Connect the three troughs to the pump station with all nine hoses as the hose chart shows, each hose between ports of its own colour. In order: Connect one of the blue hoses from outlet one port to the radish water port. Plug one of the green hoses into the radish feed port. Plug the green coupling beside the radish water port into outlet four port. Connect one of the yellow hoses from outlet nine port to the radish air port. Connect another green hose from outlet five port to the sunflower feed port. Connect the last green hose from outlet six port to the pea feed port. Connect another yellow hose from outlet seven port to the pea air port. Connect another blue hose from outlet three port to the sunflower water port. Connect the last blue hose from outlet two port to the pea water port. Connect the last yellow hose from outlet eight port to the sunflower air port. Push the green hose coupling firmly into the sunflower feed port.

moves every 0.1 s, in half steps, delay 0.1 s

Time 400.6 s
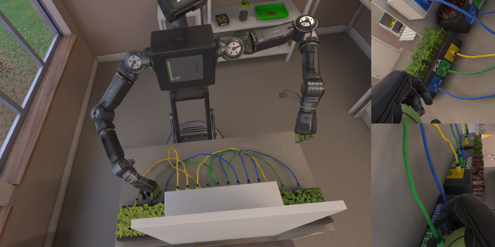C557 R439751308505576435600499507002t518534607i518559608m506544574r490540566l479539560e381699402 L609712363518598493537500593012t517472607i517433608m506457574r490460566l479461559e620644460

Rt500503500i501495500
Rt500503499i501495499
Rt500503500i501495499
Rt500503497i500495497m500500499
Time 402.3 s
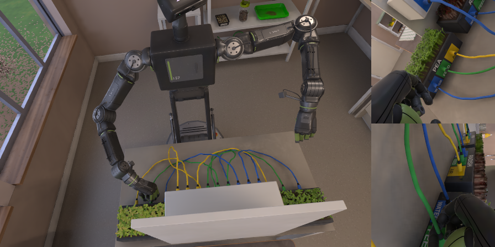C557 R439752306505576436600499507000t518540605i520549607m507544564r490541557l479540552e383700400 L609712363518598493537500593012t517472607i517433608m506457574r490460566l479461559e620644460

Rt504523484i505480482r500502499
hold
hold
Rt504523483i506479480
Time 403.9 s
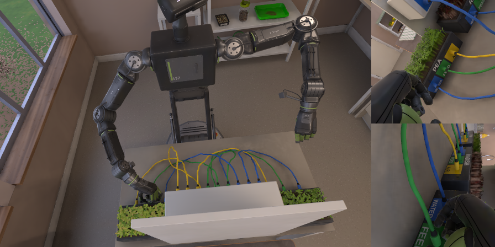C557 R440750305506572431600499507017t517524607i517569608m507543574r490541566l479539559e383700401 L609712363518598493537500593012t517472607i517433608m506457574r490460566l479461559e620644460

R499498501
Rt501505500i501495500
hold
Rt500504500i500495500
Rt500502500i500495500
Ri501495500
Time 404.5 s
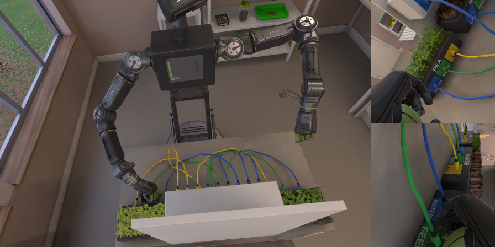C557 R440750305506572431600499507010t518529607i518564608m507543574r490541566l479539559e383700401 L609712363518598493537500593012t517472607i517433608m506457574r490460566l479461559e620644460

Rt500502500i501495500
Rt500503500i501495500
R499498501t500504500i499500500
Rt500504499
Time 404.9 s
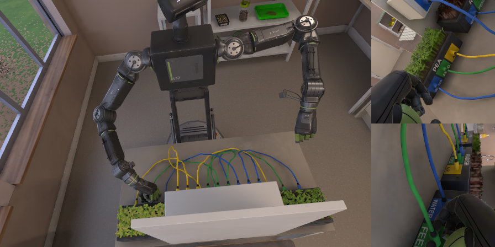C557 R440750305506572431600499507004t518531607i519559608m507543574r490541566l479539559e383700401 L609712363518598493537500593012t517472607i517433608m506457574r490460566l479461559e620644460

Rt500503498i500495498r500500499
Rt501510494i503486493m500500497r500500497l500500498
Rt502517490i504480487
Rt502519489i503480486m500500497r500500497l501500497
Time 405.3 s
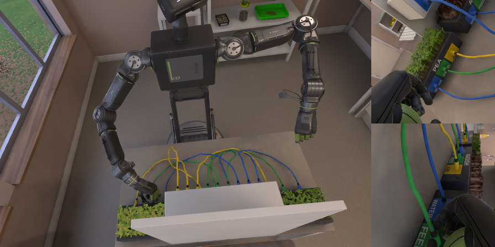C557 R440750305506572431600499507001t518534606i519558608m507543573r490541565l479539559e383700401 L609712363518598493537500593012t517472607i517433608m506457574r490460566l479461559e620644460

Rt502520488i502480486m500500497r500500497
Rt503520488m500500497l501501498
Rt503518489i503481487m500500497r500500497l500500498
Rt503514492i503484490m500500497l500500498
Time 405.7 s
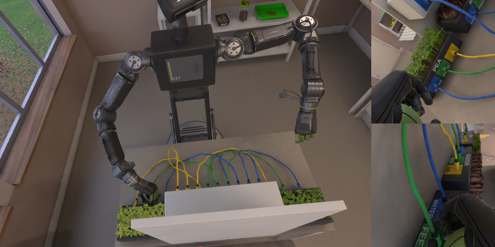C557 R440751305506572431600499507001t517534606i519557608m507543569r491540561l479540556e383701401 L609712363518598493537500593012t517472607i517433608m506457574r490460566l479461559e620644460

Rt502509495i502488493m500500497r499500497l500500498
Ri502489494m500500497l500501498
Rt502510495i502488493m500500497r500501497l500501498
Rm500501498r500501498l500501498
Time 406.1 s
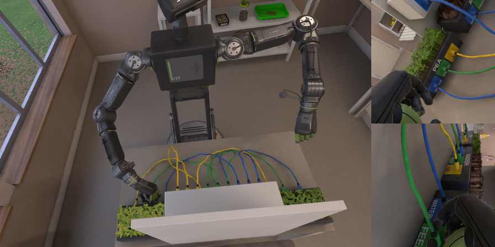C557 R440750305506572431600499507001t518534606i521557609m507543565r490540558l479540553e383700401 L609712363518598493537500593012t517472607i517433608m506457574r490460566l479461559e620644460

Rr500501499
R500498506t501511495i500487492m500501499r500502499l500501499
R498498507t501511494m500501499
R498500507t502512494i501487491
R497498508t503513493i503485490
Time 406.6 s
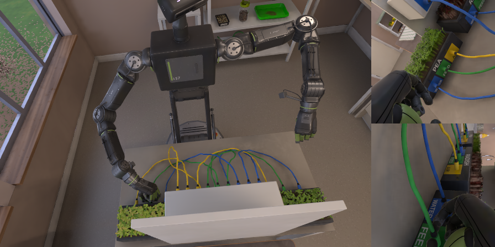C557 R440750305506572431600499507001t517534606i519557609m507545563r490543556l478542551e382700401 L609712363518598493537500593012t517472607i517433608m506457574r490460566l479461559e620644460

R498496510t504515492i504484489
R497498511t504517490i504482487
R498498513t504519489i505480485
R497498514t504520488i505479484
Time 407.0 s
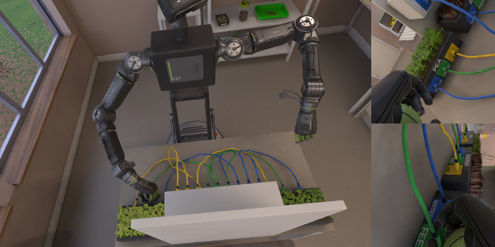C557 R440750305505572431600499507002t517534606i518557609m507545562r490543556l478542551e382700401 L609712363518598493537500593012t517472607i517433608m506457574r490460566l479461559e620644460

R498496504
R499496501
hold
hold
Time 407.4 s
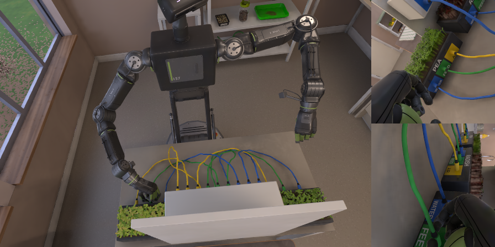C557 R440750305506572431600499507001t517534606i519557609m507545562r490543556l478542551e382700401 L609712363518598493537500593012t517472607i517433608m506457574r490460566l479461559e620643460

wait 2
Ri505479483
R497498503t505523486i506477481
R497498506t505523485i506477480
R497498508
hold
R497498511
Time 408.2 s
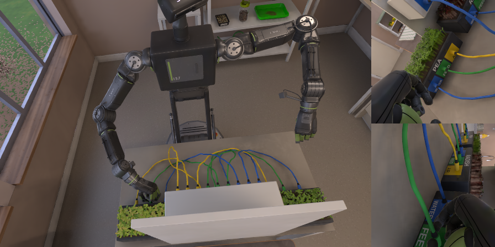C557 R440751305506572431600499507001t517534606i518557609m507545562r490543556l478542551e382700401 L609712363518598493537500593012t517472607i517433608m506457574r490460566l479461559e620644460

R497498514
hold
R498498516
R498498516
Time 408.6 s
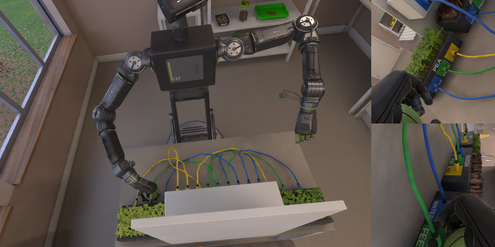C557 R440751306505572431600499507001t517534606i518557609m507545562r490543556l478542551e381700402 L609712363518598493537500593012t517472607i517433608m506457574r490460566l479461559e620643460

R497498517
hold
R498498516
R497498517
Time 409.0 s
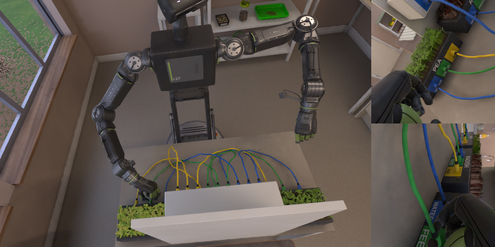C557 R439750307506572431600499507001t516534606i518557609m507545562r490543556l478542551e381700403 L609712363518598493537500593012t517472607i517433608m506457574r490460566l479461559e620643460

R497498517
R497498517
R497498517
hold
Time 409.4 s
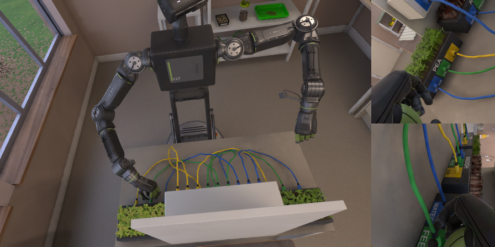C557 R439751308506572431600499507001t516535606i518557609m507545562r490543556l478542551e380700403 L609712363518598493537500593012t517472607i517433608m506457574r490460566l479461559e620643460

R498498507
hold
hold
R497496503513500502500
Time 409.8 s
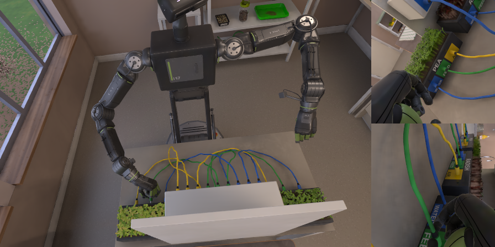C557 R439751309506572431600499507001t517535606i518557609m507545562r490543556l478542551e380700404 L609712363518598493537500593012t517472607i517433608m506457574r490460566l479461559e620644460

R497494503527500502500t505521488i506478482
R497494500531502501500t505519489i505479483
R497496500531502501500t504518490i505480484
R497496503532500502500i505481485
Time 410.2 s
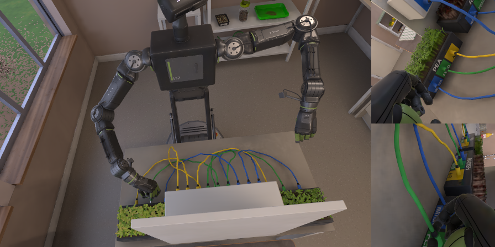C557 R439751310505582444600499507001t517535606i518556608m507545562r490543556l478542551e382698399 L609712363518598493537500593012t517472607i517433608m506457574r490460566l479461559e620644460

R497496506532500502500t504517492
R498496507530500502500i504482487
R498496510527500502500
R498498513523500501500
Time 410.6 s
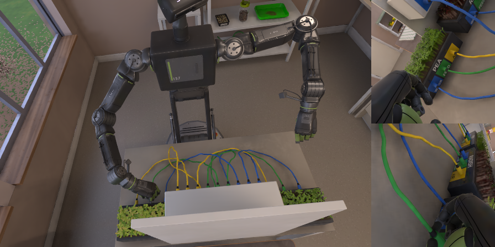C557 R439751311503593464600499507001t517534606i519556608m507545562r490543556l478542551e386695392 L609712363518598493537500593012t517472607i517433608m506457574r490460566l479461559e620644460

R498498516517500500500t504517491
R497498514508500500500
R498500516
R497500517
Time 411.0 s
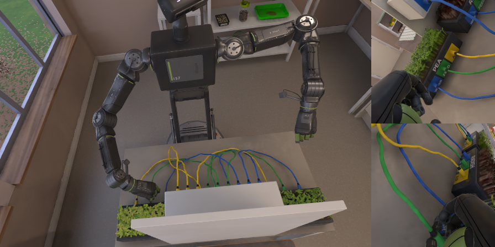C557 R439751313503597476600499507001t519534606i519555607m507545562r490543556l478542551e388694389 L609712363518598493537500593012t517472607i517433608m506457574r490460566l479461559e620644460

R497498517
R497498517
R498498516
R498498510
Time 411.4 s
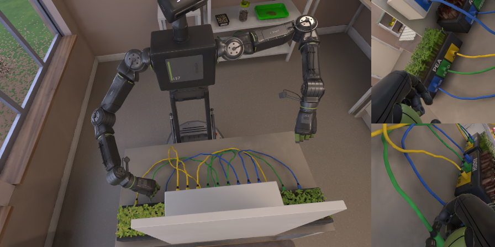C557 R439751317503597476600499507001t520534606i519555607m507545562r490543556l478542551e386694392 L609712363518598493537500593012t517472607i517433608m506457574r490460566l479461559e620644460

hold
hold
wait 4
R501498501
hold
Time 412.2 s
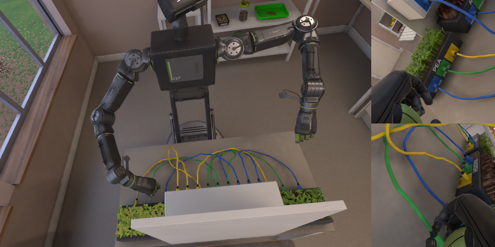C557 R439751318503597476600499507001t520534606i519555607m507545562r490543556l478542551e385694393 L609712363518598493537500593012t517472607i517433608m506457574r490460566l479461559e620644460

R499498501
hold
R499492499t501517491i504483489
R502486493
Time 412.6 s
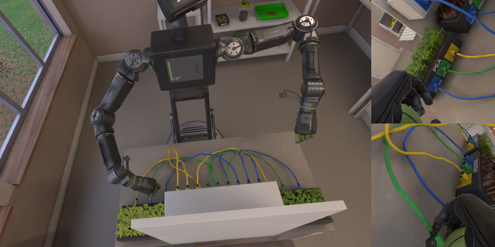C557 R439751318503597476600499507001t520534606i519555607m507545562r490543556l478542551e385694392 L609712363518598493537500593012t517472607i517433608m506457574r490460566l479461559e620644460

R502486487
R500492486
R500496486
R500500489
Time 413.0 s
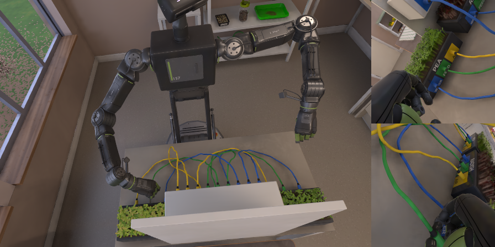C557 R439749315503597476600499507001t519534606i519555607m507545562r490543556l478542551e387694390 L609712363518598493537500593012t517472607i517433608m506457574r490460566l479461559e620644460

R499500490
R497500491
R499502493492500500500
R499506496477500499500e483504519
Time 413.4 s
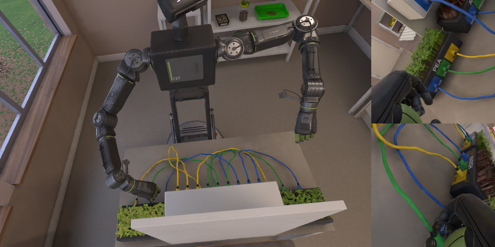C557 R440749312503597476600499507001t519534606i519555607m507545562r490543556l478542551e389694388 L609712363518598493537500593012t517472607i517433608m506457574r490460566l479461559e620644460

R496510498469500499500
R496510498468500498500
R497508497466500496500
R497504494465502498500
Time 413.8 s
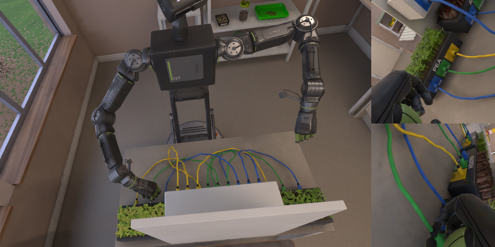C557 R440751310504589455600499507001t519534606i519555607m507545562r490543556l478542551e385696394 L609712363518598493537500593012t517472607i517433608m506457574r490460566l479461559e620643460

R499500493473502498500
R499496490
R499494484t501517490
R499496482
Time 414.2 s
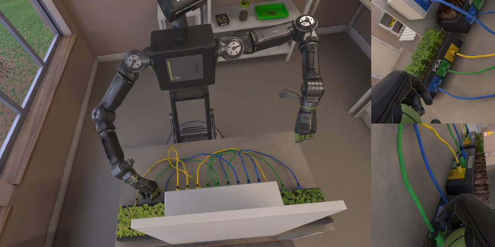C557 R440752309504581442600499506001t519534606i519555607m507545562r490543556l478542551e382699399 L609712363518598493537500593012t517472607i517433608m506457574r490460566l479461559e620644460

R499496487500500500500
hold
hold
hold
R497496500t500509496i502491496
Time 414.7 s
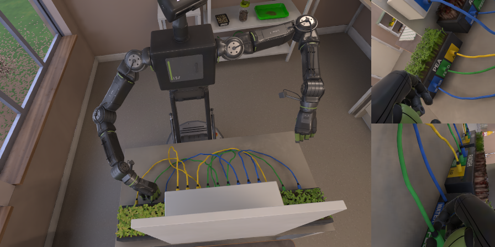C557 R440752307504581442600499506001t519535606i519555606m507545562r490543556l478542551e384699398 L609712363518598493537500593012t517472607i517433608m506457574r490460566l479461559e620644460

R496496507497500500500t499500500i500499500
R495494518490500498500t500498500i499502500
R495494530484500498500t501496501i499503499
R497494525487500498500t500494501i499507499m500499503r500499502l500499501
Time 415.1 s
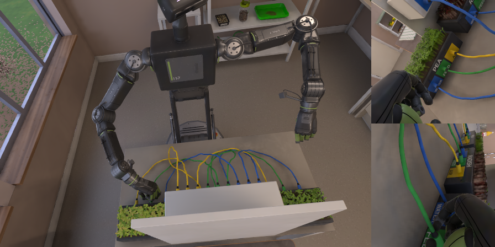C557 R439751308504579439600499506003t519533606i519557608m507545562r490543556l478542551e382699400 L609712363518598493537500593012t517472607i517433608m506457574r490460566l479461559e620644460

R497496511t499496500i499507500m500499506r500497503l501497503
Rt498499499i499505501r500498506l500499504
R500500500m500500506r500499504l500499503
Rt499505500i500496501m500500507r500500507l500499506
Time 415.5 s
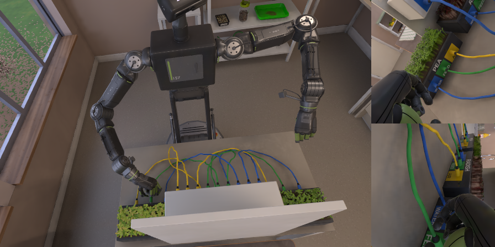C557 R439751311505576435600499506011t518528607i518564607m507544568r490540559l478540554e379699404 L609712363518598493537500593012t517472607i517433608m506457574r490460566l479461559e620644460

Rt500505500l501499505
Ri501495500
Rt500502500i501494500
Rt500502500i501495500
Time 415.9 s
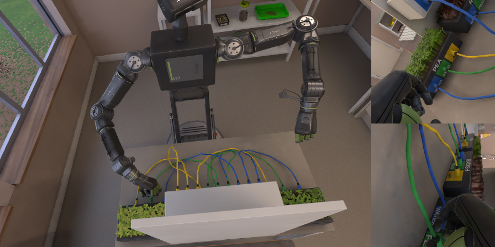C557 R439751311505576435600499506004t518533606i518561608m507544574r490540566l479539559e379699404 L609712363518598493537500593012t517472607i517433608m506457574r490460566l479461559e620644460

Rt500502500i500495500
Rt500503500i500495500
Rt500503500i500499500
R497498500t500504498i501495497m500500499r500500499
